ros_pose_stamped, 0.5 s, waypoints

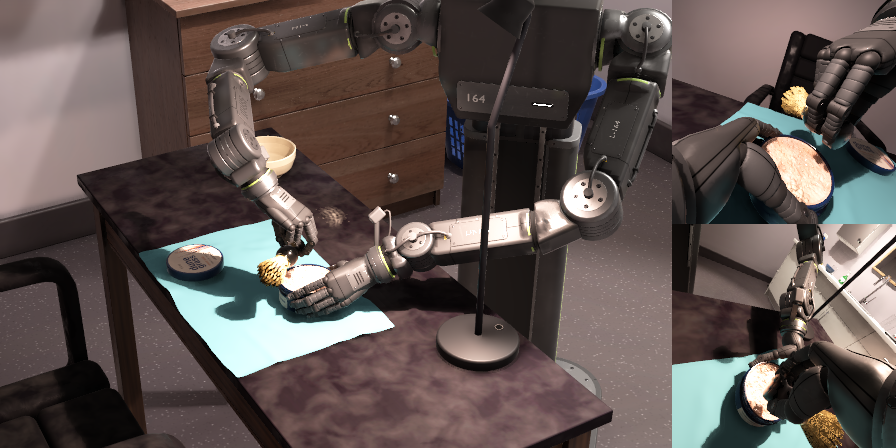R 383 -326 100, -4 0 -100, 14 99 -1, 23, tips 12 21 104, 21 58 105, 5 55 104, -8 36 47, -18 35 43. L 400 -294 36, -28 -81 -52, -95 32 0, 81, tips 13 14 101, 18 -92 103, 4 -91 104, -10 -88 102, -24 -84 87. Camera 1942 194 1104, -83 -24 -51, -27 96 -1
right_pose: {position: {x: 0.3834, y: -0.3256, z: 0.0999}, orientation: {x: -0.072, y: -0.997, z: 0.003, w: 0.020}}
right_gripper: {position: 0.0234}
right_thumb: {thumb_x: 0.0122, thumb_y: 0.0207, thumb_z: 0.1043}
right_index: {index_x: 0.0208, index_y: 0.0583, index_z: 0.1053}
right_middle: {middle_x: 0.0053, middle_y: 0.0552, middle_z: 0.1045}
right_ring: {ring_x: -0.0082, ring_y: 0.0363, ring_z: 0.0469}
right_little: {little_x: -0.0182, little_y: 0.0348, little_z: 0.0426}
left_pose: {position: {x: 0.3997, y: -0.2938, z: 0.0361}, orientation: {x: 0.508, y: -0.707, z: 0.285, w: 0.400}}
left_gripper: {position: 0.0806}
left_thumb: {thumb_x: 0.0134, thumb_y: 0.0140, thumb_z: 0.1010}
left_index: {index_x: 0.0182, index_y: -0.0918, index_z: 0.1031}
left_middle: {middle_x: 0.0039, middle_y: -0.0910, middle_z: 0.1043}
left_ring: {ring_x: -0.0103, ring_y: -0.0884, ring_z: 0.1020}
left_little: {little_x: -0.0237, little_y: -0.0843, little_z: 0.0875}

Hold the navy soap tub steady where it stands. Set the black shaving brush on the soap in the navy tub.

right_pose: {position: {x: 0.3399, y: -0.3166, z: 0.0886}, orientation: {x: 0.130, y: -0.991, z: 0.003, w: 0.020}}
right_gripper: {position: 0.0085}
right_thumb: {thumb_x: 0.0152, thumb_y: 0.0406, thumb_z: 0.0984}
right_index: {index_x: 0.0192, index_y: 0.0467, index_z: 0.1024}
right_middle: {middle_x: 0.0043, middle_y: 0.0462, middle_z: 0.1005}
right_ring: {ring_x: -0.0082, ring_y: 0.0364, ring_z: 0.0466}
right_little: {little_x: -0.0177, little_y: 0.0339, little_z: 0.0435}
left_pose: {position: {x: 0.3990, y: -0.2942, z: 0.0355}, orientation: {x: 0.513, y: -0.709, z: 0.282, w: 0.393}}
left_gripper: {position: 0.0785}
left_thumb: {thumb_x: 0.0100, thumb_y: 0.0071, thumb_z: 0.1021}
left_index: {index_x: 0.0176, index_y: -0.0830, index_z: 0.1060}
left_middle: {middle_x: 0.0033, middle_y: -0.0870, middle_z: 0.1056}
left_ring: {ring_x: -0.0101, ring_y: -0.0836, ring_z: 0.1030}
left_little: {little_x: -0.0237, little_y: -0.0842, little_z: 0.0876}
